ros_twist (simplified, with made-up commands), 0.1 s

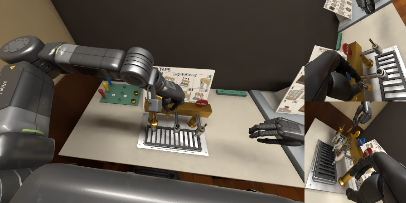R 252 -387 222, 14 38 -91, 31 86 40, 26, tips 15 26 124, 24 67 126, 7 68 126, -10 40 66, -21 39 60. L 305 -38 286, 0 -2 -100, -35 94 -2, 0, tips 15 -36 124, 17 -54 126, 6 -45 65, -11 -42 58, -22 -42 52. Base. Head 7 52. Camera 75 7 626, 60 7 -80, 12 -99 0

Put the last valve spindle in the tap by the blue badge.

right_twist: {linear: {x: 0.000, y: 0.000, z: 0.000}, angular: {x: 0.00, y: 0.00, z: 0.00}}
right_gripper: {position: 0.026}
right_thumb: {thumb_x: 0.000, thumb_y: 0.000, thumb_z: 0.000}
right_index: {index_x: 0.000, index_y: 0.000, index_z: 0.000}
right_middle: {middle_x: 0.000, middle_y: 0.000, middle_z: 0.000}
right_ring: {ring_x: 0.000, ring_y: 0.000, ring_z: 0.000}
right_little: {little_x: 0.000, little_y: 0.000, little_z: 0.000}
left_twist: {linear: {x: -0.060, y: -0.109, z: -0.052}, angular: {x: 0.00, y: 0.00, z: 0.00}}
left_gripper: {position: 0.000}
left_thumb: {thumb_x: 0.000, thumb_y: 0.000, thumb_z: 0.000}
left_index: {index_x: 0.000, index_y: 0.000, index_z: 0.000}
left_middle: {middle_x: 0.000, middle_y: 0.000, middle_z: 0.000}
left_ring: {ring_x: 0.000, ring_y: 0.000, ring_z: 0.000}
left_little: {little_x: 0.000, little_y: 0.000, little_z: 0.000}
cmd_vel: {linear: {x: 0.000, y: 0.000}, angular: {z: 0.00}}
head: {pan: 0.00, tilt: 0.00}
